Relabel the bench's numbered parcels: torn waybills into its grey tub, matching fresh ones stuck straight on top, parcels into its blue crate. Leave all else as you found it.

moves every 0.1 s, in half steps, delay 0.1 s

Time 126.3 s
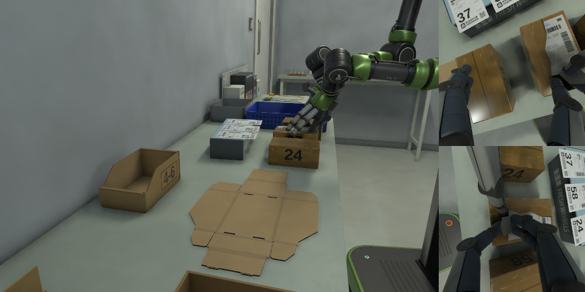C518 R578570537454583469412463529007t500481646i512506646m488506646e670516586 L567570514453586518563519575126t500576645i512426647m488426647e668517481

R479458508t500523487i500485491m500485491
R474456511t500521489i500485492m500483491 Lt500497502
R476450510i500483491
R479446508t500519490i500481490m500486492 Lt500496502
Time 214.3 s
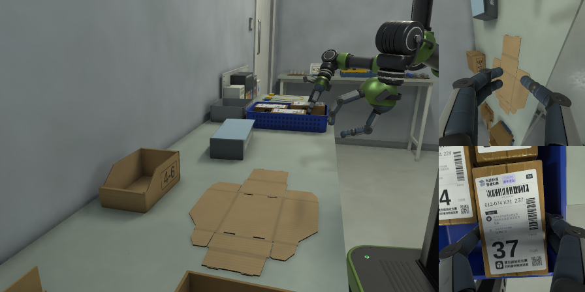C518 R602577630467594509528500596084t500451645i512551647m488551647e689517585 L575552454432571517569570483029t500523645i512477647m488477646e677517484

R504512498
hold
R502502499
hold
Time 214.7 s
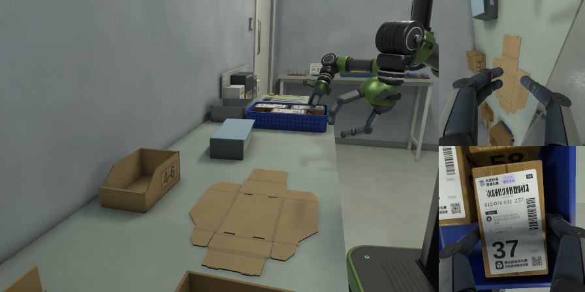C518 R602580630467594509528500596084t500451645i512551647m488551647e689517585 L575552454432571517569570483029t500523645i512477647m488477646e677517484

hold
hold
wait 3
R503496496
hold
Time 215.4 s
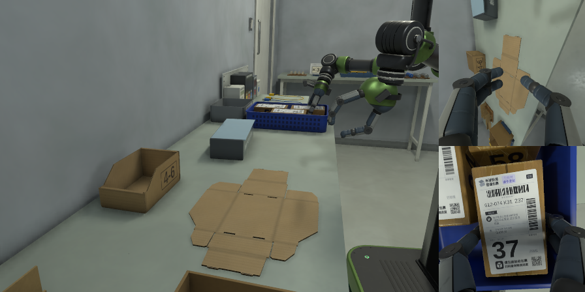C518 R602580630467594509528500596084t500451645i512551647m488551647e689517585 L575552454432571517569570483029t500523645i512477647m488477646e677517484

hold
R502498499
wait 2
R503498501500502500500t500506500i500495500m500495500
R504498500t500501500i500500501m500500501
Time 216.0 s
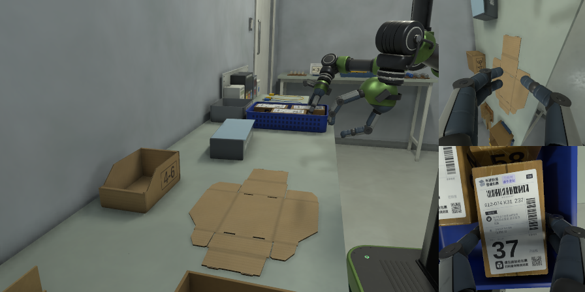C518 R602580630467594509528500596084t500450645i512551647m488551647e689517585 L575552454432571517569570483029t500523645i512477647m488477646e677517484

Rt500498500i500501500m500501500
R504494500t500497500i500502500m500502500
R503474501t500496500i500503500m500503500
R503450501t500494500i500505500m500505500
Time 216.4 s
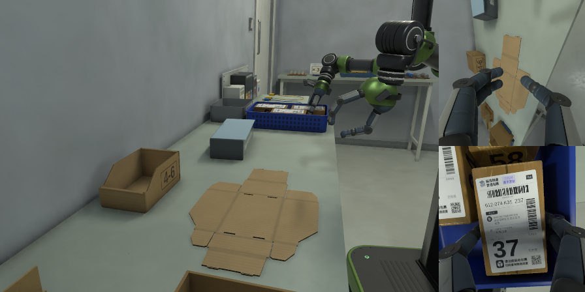C518 R602580630467594510528500596089t500448645i512554647m488554647e690517585 L575552454432571517569570483029t500523645i512477647m488477646e677517484

R502424499i500503500m500503500
R502408499t500497500i500501500m500501500
R502398499m500499500
R506392499
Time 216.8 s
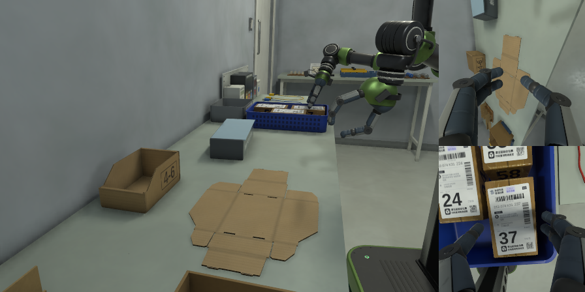C518 R603567630467594510529500596097t500443645i512557647m488557647e690517584 L575552454432571517569570483029t500523645i512477647m488477646e677517484

R528396497
R550400493
R567406491
R569412491
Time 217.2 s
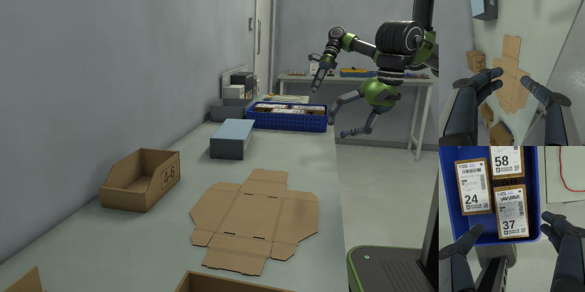C518 R607550630467594510528500596097t500443645i512557647m488556647e691517583 L574552454432571517569570483029t500523645i512477647m488477646e677517484

R550438493
R528468497
hold
hold
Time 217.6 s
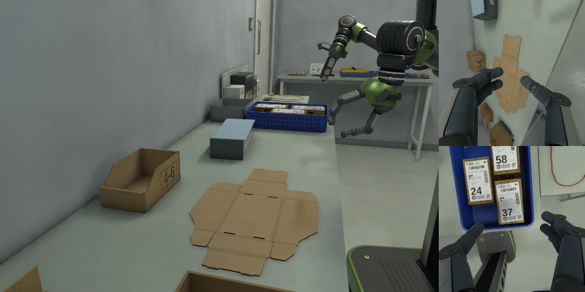C518 R615540628467594510528500596097t500443645i512557647m488556647e693516580 L575552454432571517569570483029t500523645i512477647m488477646e677517484

hold
hold
hold
hold
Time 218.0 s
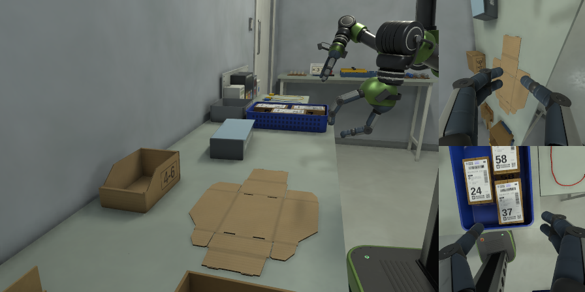C518 R615540629467594510528500596097t500443645i512557647m488556647e693516580 L575552454432571517569570483029t500523645i512477647m488477646e677517484

hold
hold
hold
hold
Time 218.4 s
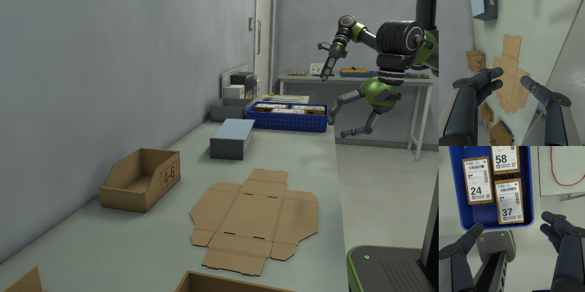C518 R615540629467594510528500596097t500443645i512557647m488556647e693516580 L575552454432571517569570483029t500523645i512477647m488477646e677517484

hold
hold
hold
hold
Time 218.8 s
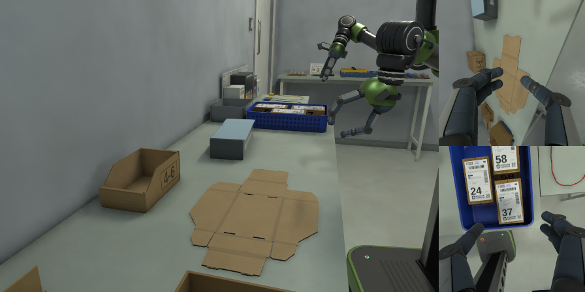C518 R615540629467594510528500596097t500443645i512557647m488556647e693516580 L575552454432571517569570483029t500523645i512477647m488477646e677517484

done
